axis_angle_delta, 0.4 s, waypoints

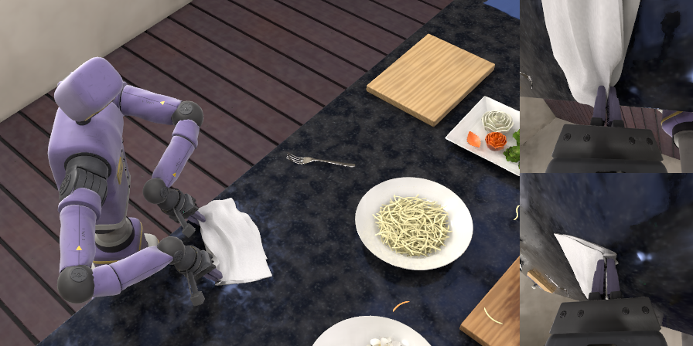R 326 -268 26, 48 13 -87, -84 -22 -50, 3. L 279 -90 27, 48 12 -87, -83 -23 -50, 3. Camera 503 -1168 1440, -3 66 -75, 100 -3 -6

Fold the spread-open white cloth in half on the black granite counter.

right position: 1.1 0.2 2.1; rotation: -0.63 0.64 0.45 1.1; gripper: 0.0
left position: 1.0 0.3 2.0; rotation: 0.27 0.88 0.38 1.3; gripper: 0.0
